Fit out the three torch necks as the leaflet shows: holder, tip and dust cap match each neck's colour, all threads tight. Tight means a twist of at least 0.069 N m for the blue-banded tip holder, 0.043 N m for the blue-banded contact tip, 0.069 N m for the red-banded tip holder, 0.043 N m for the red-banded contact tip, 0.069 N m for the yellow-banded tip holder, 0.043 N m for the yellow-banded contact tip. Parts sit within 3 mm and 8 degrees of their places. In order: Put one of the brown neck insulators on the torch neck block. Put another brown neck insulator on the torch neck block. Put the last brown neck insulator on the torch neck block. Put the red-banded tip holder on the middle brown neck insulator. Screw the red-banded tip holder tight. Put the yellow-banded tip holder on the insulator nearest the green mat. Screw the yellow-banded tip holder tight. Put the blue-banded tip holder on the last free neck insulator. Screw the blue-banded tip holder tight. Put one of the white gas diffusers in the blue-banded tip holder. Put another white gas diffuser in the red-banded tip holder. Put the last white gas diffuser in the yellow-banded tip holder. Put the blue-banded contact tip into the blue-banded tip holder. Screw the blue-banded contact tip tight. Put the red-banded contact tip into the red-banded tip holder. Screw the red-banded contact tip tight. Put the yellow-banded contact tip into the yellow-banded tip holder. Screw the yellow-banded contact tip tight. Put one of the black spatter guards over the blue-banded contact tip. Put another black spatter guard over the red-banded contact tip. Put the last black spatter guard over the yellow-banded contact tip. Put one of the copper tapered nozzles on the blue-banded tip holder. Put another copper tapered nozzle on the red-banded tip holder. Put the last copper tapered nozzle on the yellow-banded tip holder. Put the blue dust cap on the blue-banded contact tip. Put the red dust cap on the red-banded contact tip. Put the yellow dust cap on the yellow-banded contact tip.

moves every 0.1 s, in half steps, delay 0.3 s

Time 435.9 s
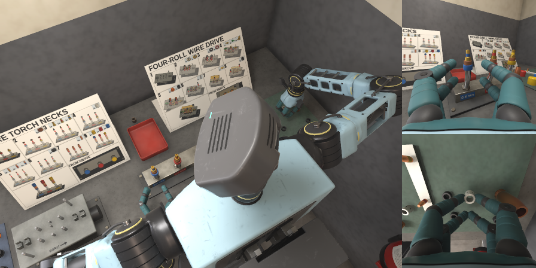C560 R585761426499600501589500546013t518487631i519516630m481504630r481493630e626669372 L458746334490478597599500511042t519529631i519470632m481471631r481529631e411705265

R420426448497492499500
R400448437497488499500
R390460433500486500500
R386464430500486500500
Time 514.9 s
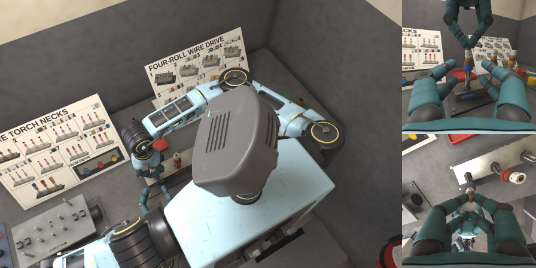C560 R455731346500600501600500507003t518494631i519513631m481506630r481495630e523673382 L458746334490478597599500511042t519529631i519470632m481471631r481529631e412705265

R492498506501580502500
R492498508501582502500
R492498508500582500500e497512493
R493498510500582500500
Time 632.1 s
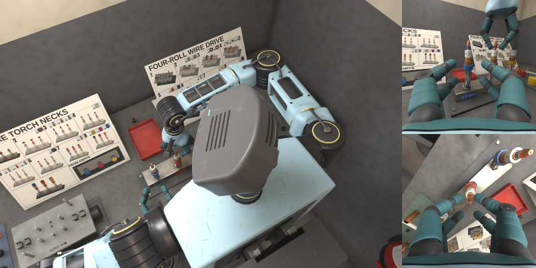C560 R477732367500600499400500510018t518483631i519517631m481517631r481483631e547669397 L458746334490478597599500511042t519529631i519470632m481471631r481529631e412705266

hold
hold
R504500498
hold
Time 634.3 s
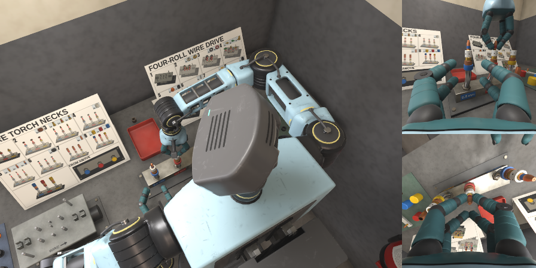C560 R475732366500600500401500488003t519492631i519511631m481505630r481494630e545669397 L458746334490478597599500511042t519529631i519470632m481471631r481529631e412705266

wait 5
R506498499498514501500
R510498498498538501500
R514498498500562500500
R516498497500576500500
R517496495500582500500
R516496493501584502500
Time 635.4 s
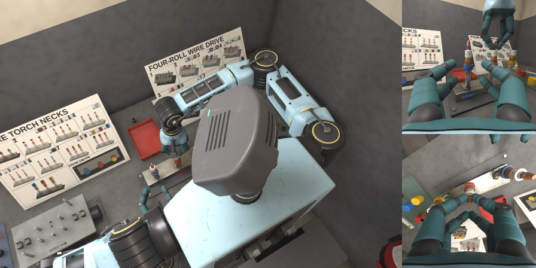C560 R476732366500600499400500499003t518492631i519511631m481505630r481494630e546669397 L458746334490478597599500511042t519529631i519470632m481471631r481529631e412704266

R516496491501584502500
R514498492500582500500
R513498490498582501500
R512498488498582501500
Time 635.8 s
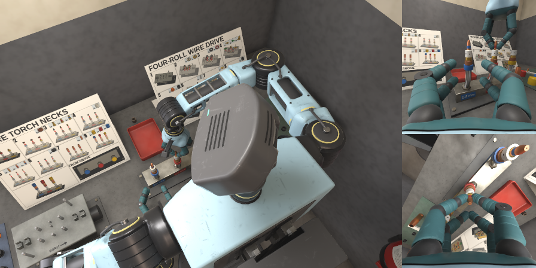C560 R478732366500600500410500543003t518492631i519512631m481505630r481494630e547670398 L458746334490478597599500511042t519529631i519470632m481471631r481529631e412705266

R511498486500584500500
R509498485500584500500
R509498485500584500500
R506498484498582501500
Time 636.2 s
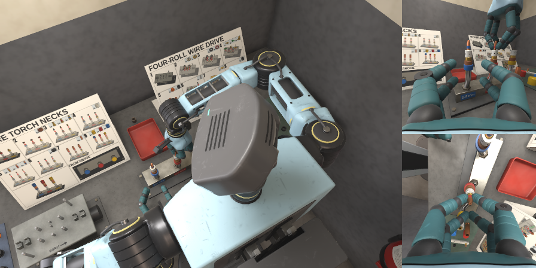C560 R479732364499600500438500579003t518492631i519512631m481505630r481494630e548671398 L458746334490478597599500511042t519529631i519470632m481471631r481529631e412705266

R505498482498582501500
R505498482500582500500
R504498483500584500500
R502498484500584500500
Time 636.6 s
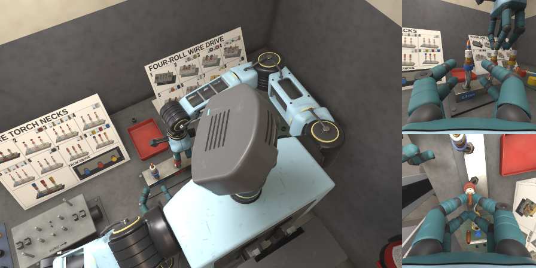C560 R480732362500600500481500598003t518492631i519512631m481505630r481494630e548672397 L458746334490478597599500511042t519529631i519470632m481471631r481529631e412705266

R499498483501584502500
R498498486501582502500
R496498486500582500500
R496498486498582501500
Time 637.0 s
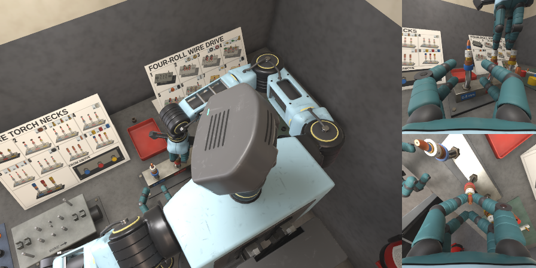C560 R480732360500600500527500596003t518492631i519512631m481505630r481494630e547674397 L458746334490478597599500511042t519529631i519470632m481471631r481529631e412705266

R494498487498584501500
R493498488501584502500
R491498489500584500500
R490498491500582500500
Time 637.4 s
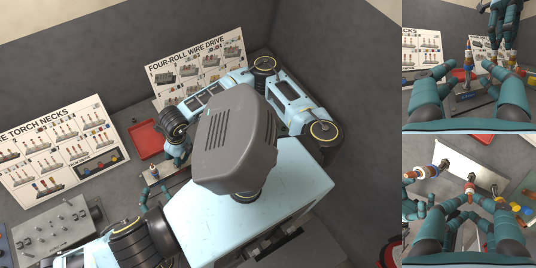C560 R478732358500600500567500574003t518492631i519512631m481505630r481494630e545675396 L458746334490478597599500511042t519529631i519470632m481471631r481529631e412705266

R489498494500582500500
R489498494501582502500
R488496497501584502500
R488496497501584502500t500513494i501477488
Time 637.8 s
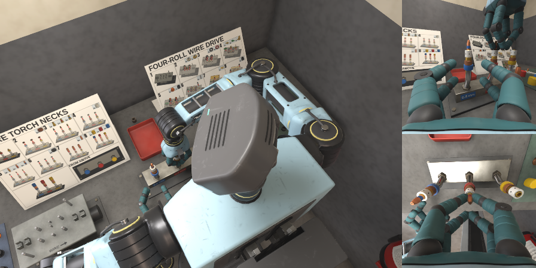C560 R477732357500600500593500536003t519492631i519512631m481505630r481494630e543677395 L458746334490478597599500511042t519529631i519470632m481471631r481529631e412705266

R488496499500584500500
R489498500500582500500
R492498501500582500500
R493498503501584502500
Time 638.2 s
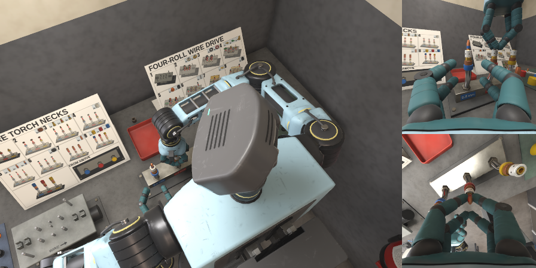C560 R474732357500600501600500490003t519492631i519512631m481505630r481494630e541678394 L458746334490478597599500511042t519529631i519470632m481471631r481529631e412705266

R493496505501584502500
R493496505501584502500i501478488
R494496507500584500500i501478488
R495496509500584500500i501478488
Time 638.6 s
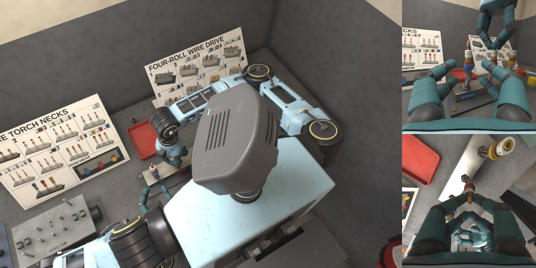C560 R472732358500600501581500442003t519492631i519511631m481505630r481494630e541680393 L458746334490478597599500511042t519529631i519470632m481471631r481529631e412704266

R496496511500584500500i501479489e500518496
R498496510501582502500i501479489
R500498511500582500500i501478489
R500496511500584500500i501478488
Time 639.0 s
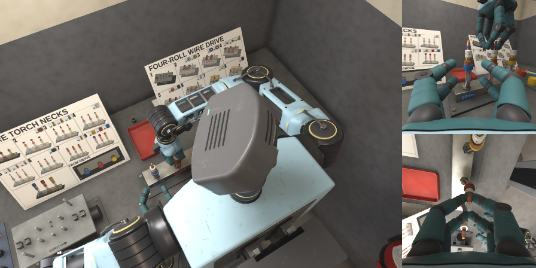C560 R471732360500600501551500414003t518491631i519511631m481505630r481494630e540682393 L458746334490478597599500511042t519529631i519470632m481471631r481529631e412705266

R503496512500584500500i501479488
R503496512500584500500i501479489
R505498511500584500500i501478489
R507496510500584500500i502479489
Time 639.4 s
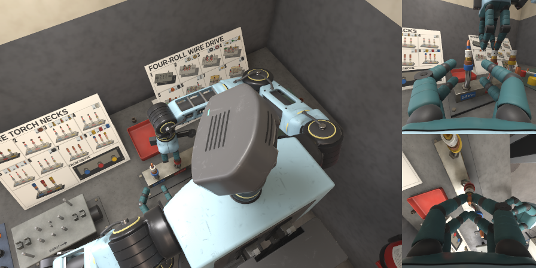C560 R471732362500600500502500400003t518491631i519511631m481505630r481494630e541684392 L458746334490478597599500511042t519529631i519470632m481471631r481529631e412705265

R509496511500584500500i502479489
R511498510500584500500i502479489
R510498507500570500500i502478489
Ri502478488
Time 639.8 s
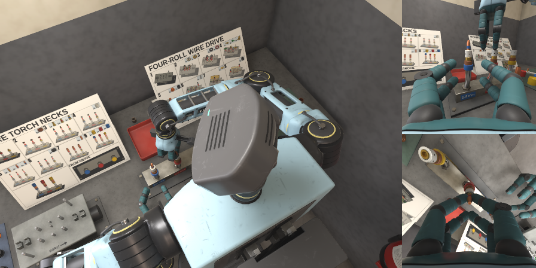C560 R472732364500600500462500408003t518491631i519511631m481505630r481494630e542686392 L458746334490478597599500511042t519529631i519470632m481471631r481529631e412705265

R506498499500520500500i502478489
Ri502479489
R504498498i502478489
Ri502478488
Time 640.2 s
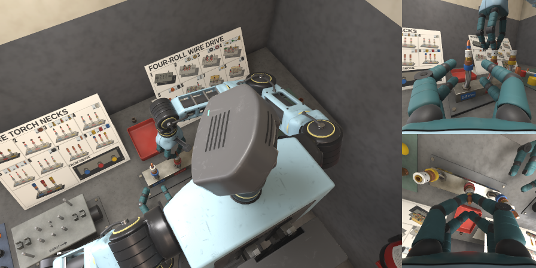C560 R473732365500600500432500427003t518492631i519511631m481505630r481494630e543688392 L458746334490478597599500511042t519529631i519470632m481471631r481529631e412705265

Rt500510495i501483492m500487493r500514493
Rt500504499i500494498m500495498r500505498
Rt500499500i500501500m500501500r500499500
Rt500497500i500503500m500503500r500497500
Rt500495500i500505500m500505500r500495500
Rt500492499i500508499m500509500r500492500
Rt500494500i500505500r500492501
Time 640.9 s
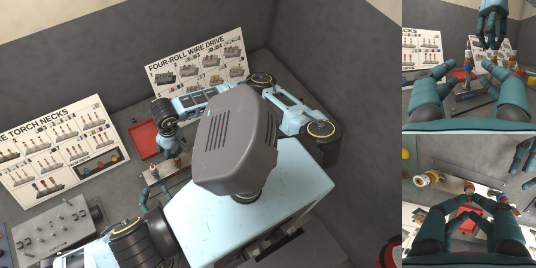C560 R473732365501600500431500428006t518490632i519513632m481506630r481493630e543688392 L458746334490478597599500511042t519529631i519470632m481471631r481529631e412705265

Rt500497500i500501500m500506501
Rm500504501
hold
Rr500499500
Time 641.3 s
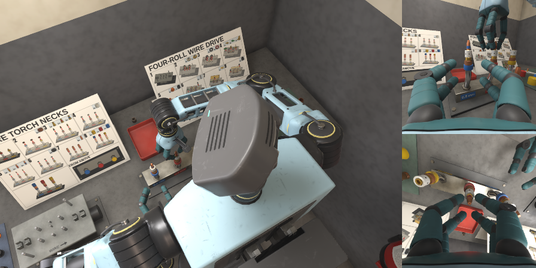C560 R473732365501600500431500427020t518483631i519519631m481514630r481485631e543688392 L458746334490478597599500511042t519529631i519470632m481471631r481529631e412705265

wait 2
R501498497501482502500
R498498495501460502500
R495498489500430500500
R494498485500408500500
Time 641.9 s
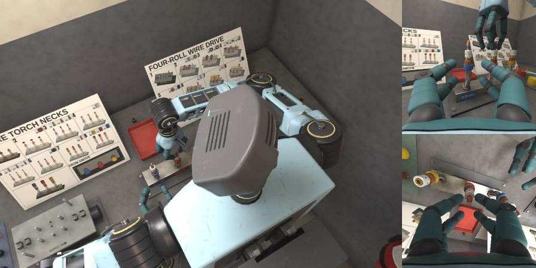C560 R473732365500600500432500426018t518483631i519517631m481517631r481483631e543688392 L458746334490478597599500511042t519529631i519470632m481471631r481529631e412705265

R495498483500392500500
R498500481500384500500
R500500480500382500500
R503498481500382500500
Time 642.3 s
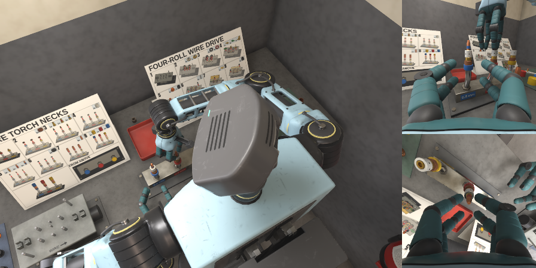C560 R471732363500600500471500404018t518483631i519517631m481517631r481483631e542685392 L458746334490478597599500511042t519529631i519470632m481471631r481529631e412705265

R506498480500382500500
R509498481500382500500
R512500482500382500500
R515500485500382500500
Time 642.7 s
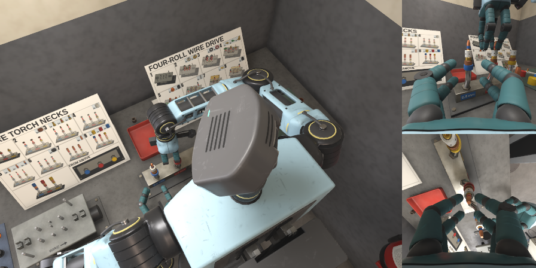C560 R471732360500600501535500406018t518483631i519517631m481517631r481483631e540682392 L458746334490478597599500511042t519529631i519470632m481471631r481529631e412705265

R517500488500382500500
R519500489500382500500
R521498493500382500500
R522498495500382500500
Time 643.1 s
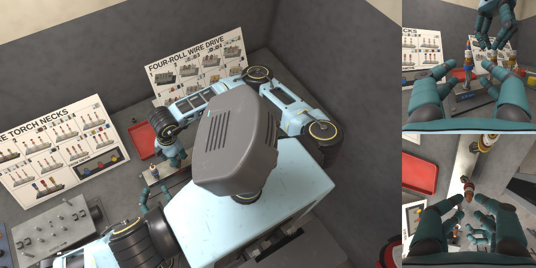C560 R473732358500600501585500448018t518483631i519517631m481517631r481483631e540680393 L458746334490478597599500511042t519529631i519470632m481471631r481529631e412705265

R521500497500384500500
R522500501500382500500
R521498504500382500500
R520498506500382500500
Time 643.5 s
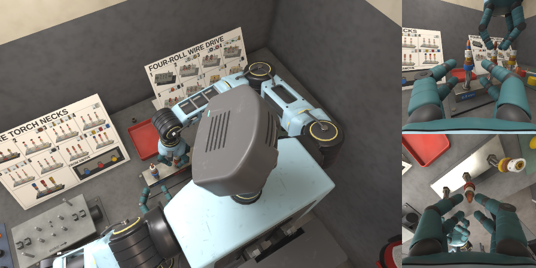C560 R475732357500600501599500511018t518483631i519517631m481517631r481483631e542678394 L458746334490478597599500511042t519529631i519470632m481471631r481529631e412705265

R517500510500382500500
R515500513500382500500
R514498516500382500500
R512498517500382500500
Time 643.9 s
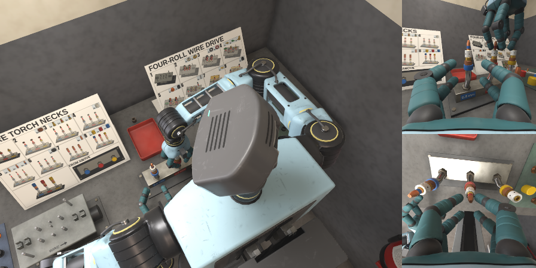C560 R478732358499600500572500569018t518483631i519517631m481517631r481483631e545675396 L458746334490478597599500511042t519529631i519470632m481471631r481529631e412705265

R510498517500382500500
R508498518500382500500
R504498518500382500500
R499498518500382500500
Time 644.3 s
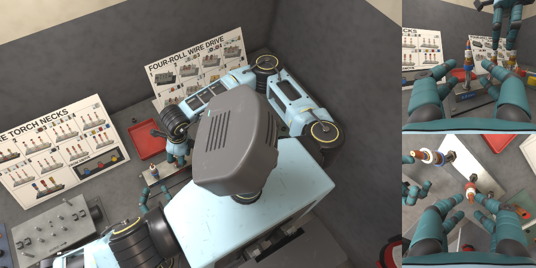C560 R480732360499600500515500599018t518483631i519517631m481517631r481483631e547673397 L458746334490478597599500511042t519529631i519470632m481471631r481529631e412705265

R495498518500382500500
R492498517500382500500
R490500513500382500500
R490500511500382500500
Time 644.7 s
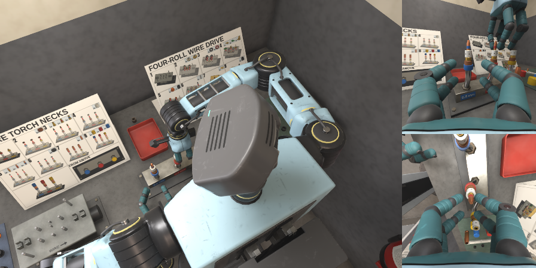C560 R480732363500600499451500587018t518483631i519517631m481517631r481483631e548671398 L458746334490478597599500511042t519529631i519470632m481471631r481529631e412705265

R489500509501382502500
R488498507501386502500
R486498504501400502500
R489498500502420499500
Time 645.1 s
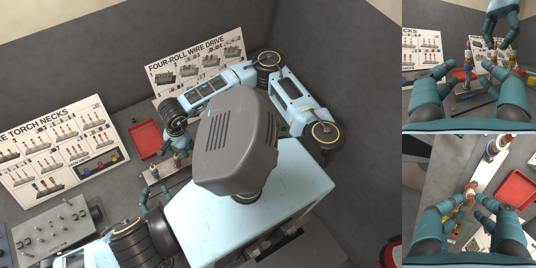C560 R478732366500600499405500532018t518483631i519517631m481517631r481483631e547670398 L458746334490478597599500511042t519529631i519470632m481471631r481529631e412705265

R493498499502450499500
hold
hold
hold
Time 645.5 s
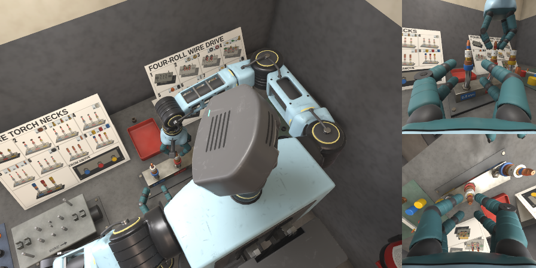C560 R476732366500600500401500490018t518483631i519517631m481517631r481483631e545669397 L458746334490478597599500511042t519529631i519470632m481471631r481529631e412705265

hold
R503500501
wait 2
R504500500
Rt500506500i500494500m500494500r500505500
hold
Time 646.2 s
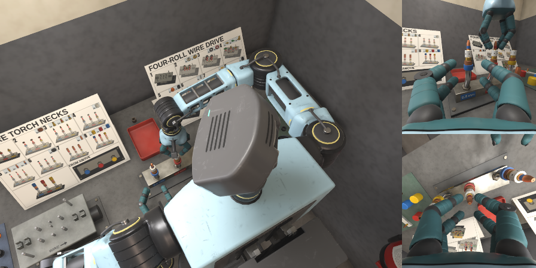C560 R475732366500600500401500488018t518483631i519517631m481517631r481483631e545669397 L458746334490478597599500511042t519529631i519470632m481471631r481529631e412705265

Rt500506500i500494500r500505500
Rt500506500i500499500m500494500r500505500
Rt500506500m500494500r500505500
Rt500502500m500494500r500505500
Rt500500499i500499499m500495500r500505500
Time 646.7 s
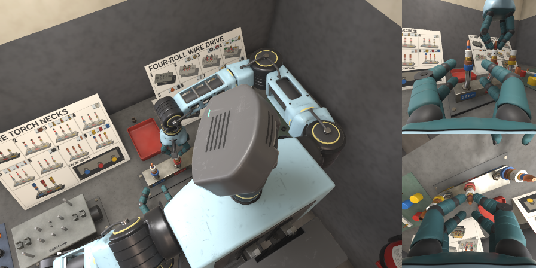C560 R476732366500600500401500488008t518489631i519513632m481512631r481488631e545669397 L458746334490478597599500511042t519529631i519470632m481471631r481529631e412705265

Rt500505498i500494497m500496498r500503498
Rt500510496i500486494m500489494r500511495
R502498499t500515493i500479490m500482489r500517490
Rt500516492i500478489m500481488r500519489
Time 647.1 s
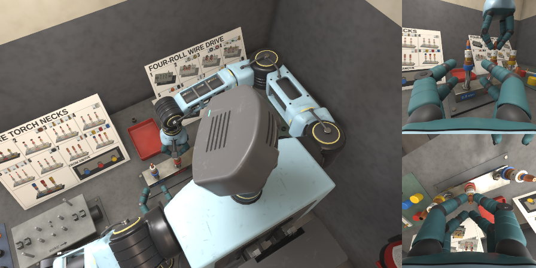C560 R476732366500600500401500488006t518491631i519513631m481506631r481492631e545669397 L458746334490478597599500511042t519529631i519470632m481471631r481529631e412705265

Rm500482490
Rt500514493i500478490m500482490
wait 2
R504498500498514501500
R508498499498538501500
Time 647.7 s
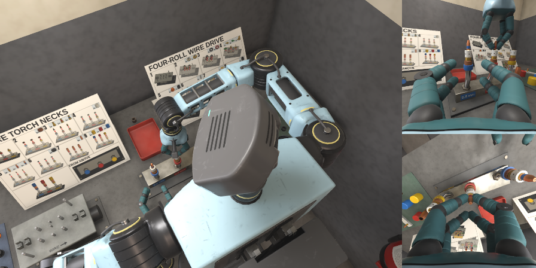C560 R476732366500600500401500488003t518493631i519512631m481504630r481494630e545669397 L458746334490478597599500511042t519529631i519470632m481471631r481529631e412705265

R514498496498562501500
R515498495500576500500
R515496495500582500500
R515496494500584500500
R514496492500584500500
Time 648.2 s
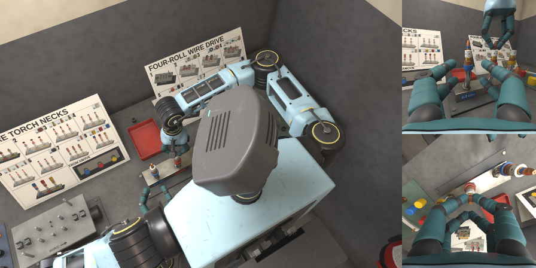C560 R477732366500600499400500509003t518493631i519512631m481504630r481494630e546670397 L458746334490478597599500511042t519529631i519470632m481471631r481529631e412705265

R514496492500584500500
R513496490500584500500
R512498488501582502500
R510498489501582502500
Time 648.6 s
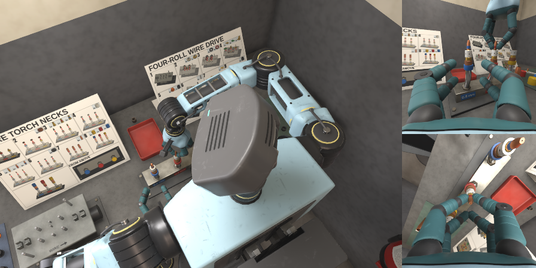C560 R479732365500600500418500558003t518493631i519512631m481504630r481494630e548670398 L458746334490478597599500511042t519529631i519470632m481471631r481529631e412705265

R510498487498584501500
R507498486498584501500
R507496486498584501500
R505496487500582500500
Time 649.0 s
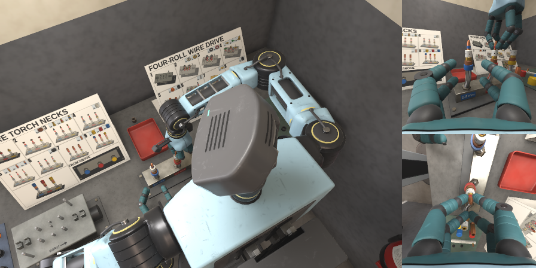C560 R480732364500600500447500585003t518493631i519512631m481504630r481494630e548671398 L458746334490478597599500511042t519529631i519470632m481471631r481529631e412705265

R502496486500584500500
R501498487500584500500
R499498487501584502500
R499498487501582502500
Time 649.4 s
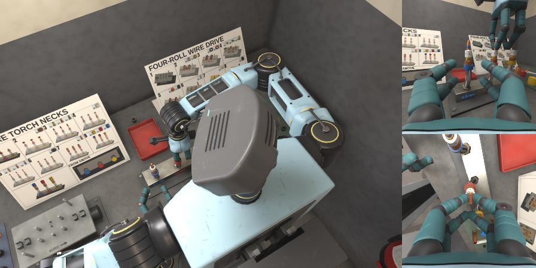C560 R480732361500600500497500600003t518493631i519512631m481504630r481494630e547673397 L458746334490478597599500511042t519529631i519470632m481471631r481529631e412705265

R497496488501582502500
R495496489500584500500
R495496489498584501500
R493498490500584500500
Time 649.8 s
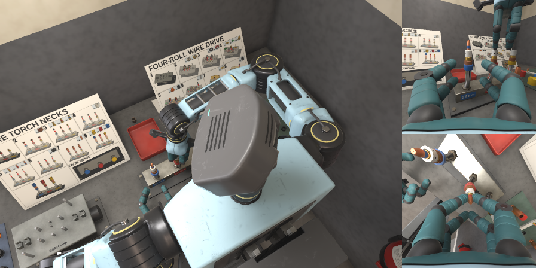C560 R479732360499600500537500593003t518493631i519512631m481504630r481494630e546674397 L458746334490478597599500511042t519529631i519470632m481471631r481529631e412705265

R492498491501584502500
R492498492501584502500
R491498495501584502500
R491498495500582500500
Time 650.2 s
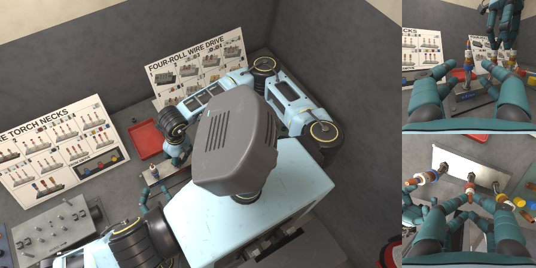C560 R478732358500600500575500566003t518493631i519512631m481504630r481494630e544675396 L458746334490478597599500511042t519529631i519470632m481471631r481529631e412705265

R490498498500582500500
R490498498500582500500
R491498500501584502500
R491498500501584502500
